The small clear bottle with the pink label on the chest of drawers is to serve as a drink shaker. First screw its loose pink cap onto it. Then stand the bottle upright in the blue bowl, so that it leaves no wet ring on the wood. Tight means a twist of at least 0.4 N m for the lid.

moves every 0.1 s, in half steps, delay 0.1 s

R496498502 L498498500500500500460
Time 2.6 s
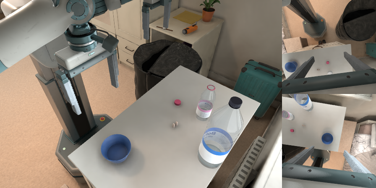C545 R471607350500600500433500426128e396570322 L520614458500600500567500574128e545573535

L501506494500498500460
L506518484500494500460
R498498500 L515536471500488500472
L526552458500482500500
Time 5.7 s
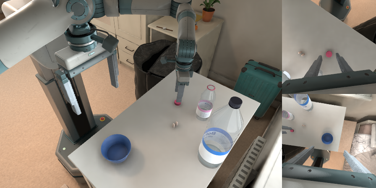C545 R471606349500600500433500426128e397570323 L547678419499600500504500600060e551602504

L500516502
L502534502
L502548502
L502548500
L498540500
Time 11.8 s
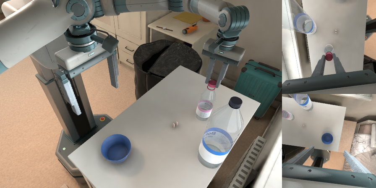C545 R471607349500600500433500426128e397570323 L574639397500600500420500560031e545583478

L496500502
L496506502
L498508502
hold
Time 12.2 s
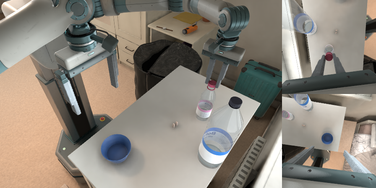C545 R471606349500600500433500426128e397570323 L574639397500600500420500560031e545583477

hold
L498500502
hold
hold
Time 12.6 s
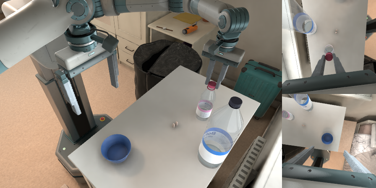C545 R471607349500600500433500426128e397570323 L574640397500600500420500560031e545584478

hold
L498500502
L498506502
L498510502500508500500
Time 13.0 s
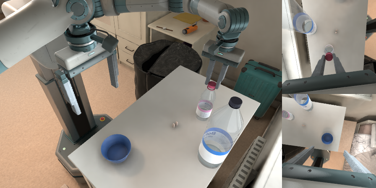C545 R471606349500600500433500426128e397570323 L574640397500600500420500560031e545584478

L498514502500526500500
L498516502500548500500
L500516502500570500500
L500514502500584500500
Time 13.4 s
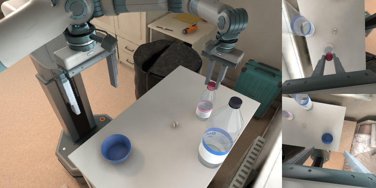C545 R471606349500600500433500426128e397570323 L574641397500600500433500574031e545585477

L500514502500592500500
L500512502500594500500
L500512502500594500500
L500512502500594500500
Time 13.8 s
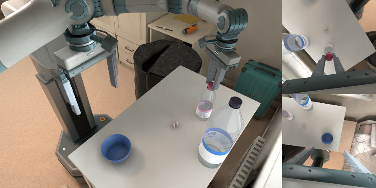C545 R471607349500600500433500426128e397570323 L574641397500600500474500597031e545586477

L500512502500594500500
L500512502500594500500
L500512502500594500500
L500512502500594500500
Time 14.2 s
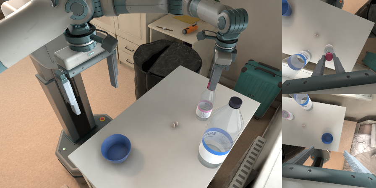C545 R471606349500600500433500426128e397570323 L574641397500600500537500593031e545587477

L500512502500594500500
L500512502500592500500
L500512502500592500500
L500512502500594500500
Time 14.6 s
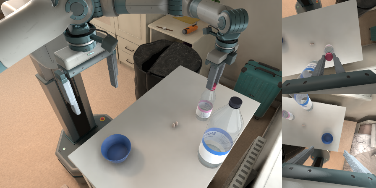C545 R471606349500600500433500426128e397570323 L574641398500600500577500564031e545588477

L498512502500594500500
L498512502500594500500
L498512502500594500500
L500512502500594500500
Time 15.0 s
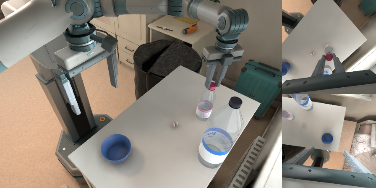C545 R471606349500600500433500426128e397570323 L574641398500600500599500512031e546589476

L500512502500594500500
L500512502500594500500
L498512502500594500500
L498512502500594500500
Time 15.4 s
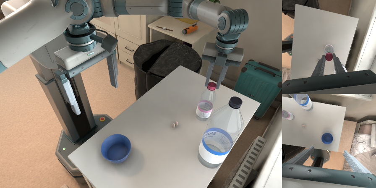C545 R471606349500600500433500426128e397570323 L574641397500600500587500450031e546590476

L498512502500594500500
L500510502500594500500
L500512502500594500500
L500512502500594500500
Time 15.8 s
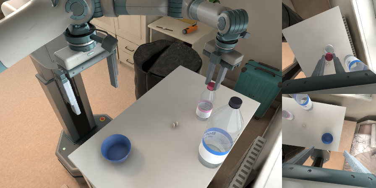C545 R471606349500600500433500426128e397570323 L574641397500600500552500415031e546590476

L498512502500594500500
L498512502500592500500
R500500502 L498512502500586500500
L500512502500576500500
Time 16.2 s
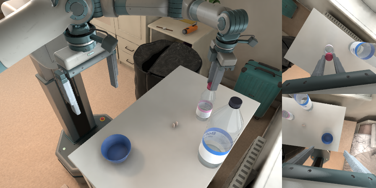C545 R471606349500600500433500426128e397570323 L574641397500600500498500400031e546591476

L500512502500560500500
L500512504500542500500
hold
hold
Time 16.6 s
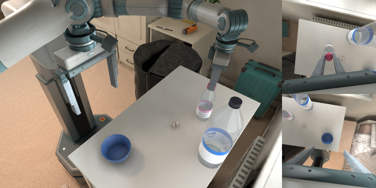C545 R471607349500600500433500426128e397570323 L574641397500600500459500409031e546592476

hold
hold
R500498502500500500477 L500494504
R500500502 L498474504
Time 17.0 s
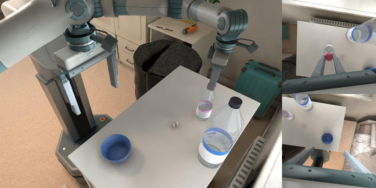C545 R471607349500600500433500426128e397570323 L574641397500600500457500410031e546592476

R498504502498496496500 L490444499
R492512501497492490500e473502491 L475418493e486452479
R484522498494486481500e451502485 L444416478e482438474
R480530496492482475500e436514479 L415432465e479446468
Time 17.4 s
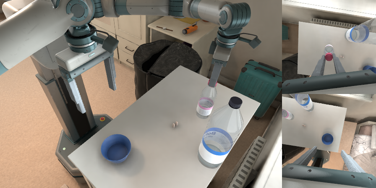C545 R471608349503600499435501424105e392570321 L573632396500600500457500410031e544584475

R480538496491478471500 L394458453e480464462
R480544496491476467500 L387480448e478470460
R484544496491474465500 L385492446e476474457
R482544498489474465500 L383496448e475482453
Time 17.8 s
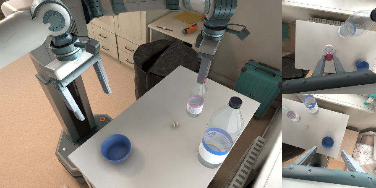C545 R468615348522597495447508416105e378577317 L555625388501600500457500410031e541578469

R482542498489474465500 L382496450e473492449
R480542500489472467500 L382494452e471496445
R482542502489472467500 L382494452e468496440
R482540502489472465500 L382496450e464496436
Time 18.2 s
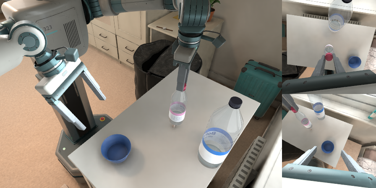C545 R465622348541591494462511408105e366585314 L537625379501600500457500410031e538576463

R482542502489474465500 L384498450e458496434
R480542504489474465500 L384496450e455496431
R483540504489474465500 L384494450e449494431
R487536505489474465500 L382494450e445494430
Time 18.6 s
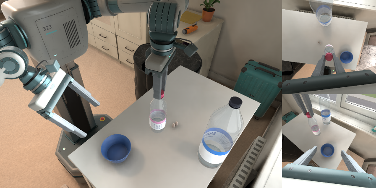C545 R462631347562578498482511402105e342598315 L513624368500600500457500410031e529574449

R495536506489474465500 L384496450e439494430
R501532508489474467500 L386496450e435494429
R507528509489474469500 L396496455
R513522509491478471500 L407496463
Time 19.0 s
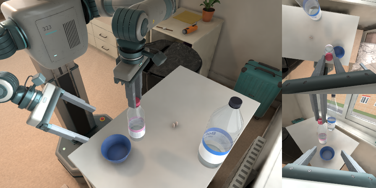C545 R461638348577564504500507400105e328605319 L493624358500600500457501410031e518572437

R517516508492482475500 L425496470
R519512508494486481500 L440496476
R517506508495490487500 L457496484
R514504505497494490500 L469496489
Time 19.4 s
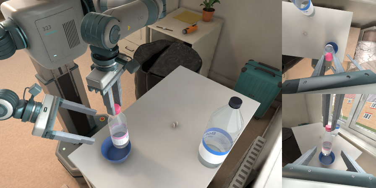C545 R464641349584553511512501401105e325609321 L480624352500600500457500410031e510572430

hold
hold
hold
L500498504
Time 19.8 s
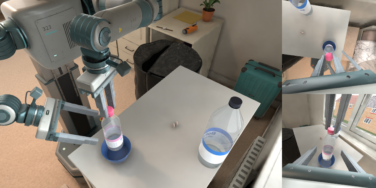C545 R465642349586550512514500401105e325609321 L477624351500600500457500410031e509572428

hold
hold
hold
R499496506
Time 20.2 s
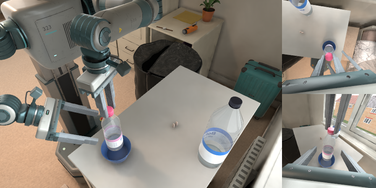C545 R465642349586550512514500401105e325609321 L477624351500600500457500410031e509572428

R501496508 L501498506
hold
hold
hold
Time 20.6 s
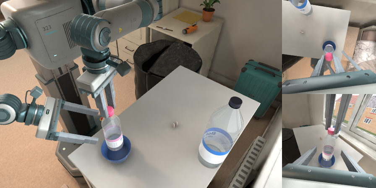C545 R465641349586550512514500401105e325609321 L477624351500600500457500410031e509572428

hold
R516508506
R535520510
R559534512
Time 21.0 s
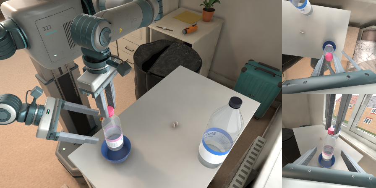C545 R466642349586550512514500401105e326610320 L477624351500600500457500410031e509572428

R571540513
R569538513500500500500
R559532514
R543522510
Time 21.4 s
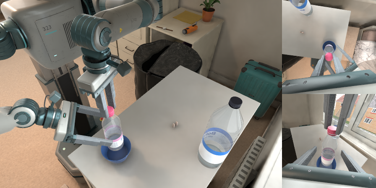C545 R477648351586550512514500401105e338616317 L477624351500600500457500410031e509572429

R529516507 L497496506
R516508506
hold
hold
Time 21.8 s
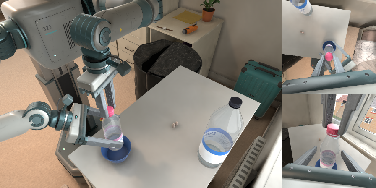C545 R483652352586550512514500401105e346620317 L477624351500600500457500410031e509572429

R502498504500500500460
R502498504500500500460
R500498504500500500460
R500498502500500500460
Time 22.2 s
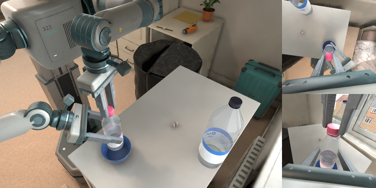C545 R484652352586550513514501401063e346621317 L477624351500600500457500410031e509572429

R500496502498500500490
R500496502498500500490
R500496504500500500490
hold
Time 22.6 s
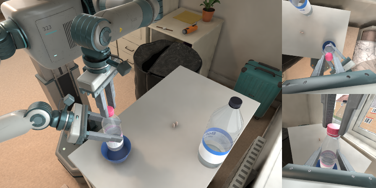C545 R484652352586550512514500401063e346620317 L477624351500600500457500410031e509572429

R500498504
hold
hold
hold
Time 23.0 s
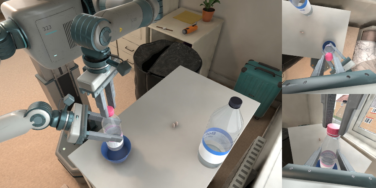C545 R484652352586550512514500401063e346620317 L477624351500600500457500410031e509572429

L500498504500514500500
L500498504500528500500
L499498506500538500500e496502496
L499498506500540500500e496500498
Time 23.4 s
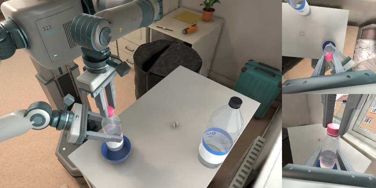C545 R484652352586550512514500401063e346621317 L477624351500600500451500413031e509573429

L499498506500536500500
L501498506502532500500
hold
L502498504502512500500
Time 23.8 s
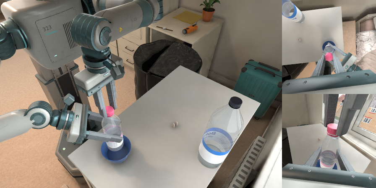C545 R484652352586550511512500401063e346621317 L477624351500600499433500426031e509573429

hold
L499498506
hold
R497498506500494500537
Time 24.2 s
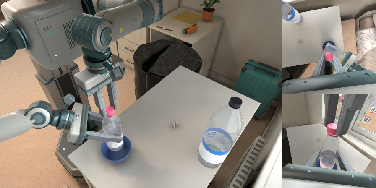C545 R484652352586550511512500401063e346621317 L477624351500600500432500427031e509573429

hold
R499498506500496500500
hold
R498496504
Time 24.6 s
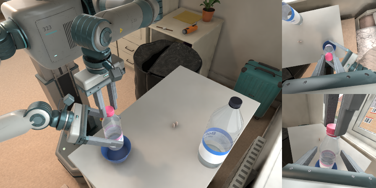C545 R484652352586550512514500401100e346620317 L477624351500600500430500428031e509573428

R482488502
R460474500 L500498504
R432456495 L500508504
R410440493 L498524504
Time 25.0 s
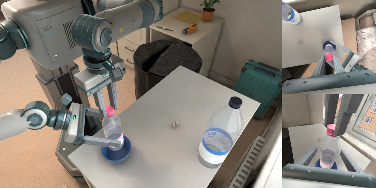C545 R479650351586550512514500401100e339617317 L477624351500600500430500428031e509573428

R399428490 L498546504
R399424490 L498560504
R410428491 L500564504
R426436495 L502556504
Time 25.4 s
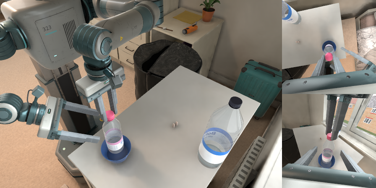C545 R464639349586550512514500401100e324609321 L477631351500600500430500428031e510577428

R444448498 L502540504
R460460500 L502524502e500512498
R478476502 L498514502
hold
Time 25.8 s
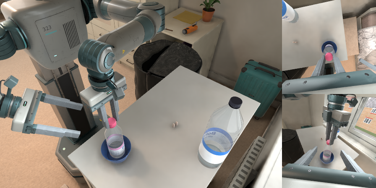C545 R453630347586550512514500401100e312603327 L477639351500600500430500428031e512582428

R498496504 L500502504
hold
hold
L500500504498500500529
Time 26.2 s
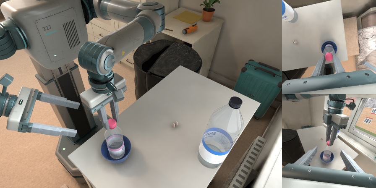C545 R451628347586550513514500401100e310602327 L477640351500600500430500428031e512582428

hold
hold
L500498504500500500500
R500498504 L500488504
